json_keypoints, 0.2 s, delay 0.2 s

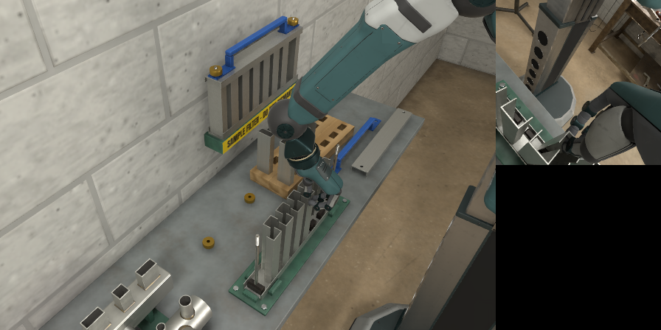R 217 -402 160, -6 -25 -97, -20 95 -23, 0, tips 15 36 125, 21 48 121, 4 45 117. Base. Camera 823 -148 844, -60 -43 -67, -59 81 0
{"arm": {"points": [224.5, -372.4, 275.8, 219.5, -412.0, 162.2, 215.5, -393.0, 157.5], "thumb": [15.0, 36.0, 125.0], "index": [21.4, 48.3, 120.8], "middle": [3.8, 45.5, 116.8]}, "base": [0.0, 0.0, 0.000]}

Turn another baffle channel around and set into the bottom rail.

{"arm": {"points": [224.5, -372.2, 275.6, 219.8, -413.5, 162.4, 215.0, -391.4, 157.0], "thumb": [20.0, 29.2, 123.9], "index": [20.4, 44.3, 120.8], "middle": [1.7, 51.7, 121.1]}}
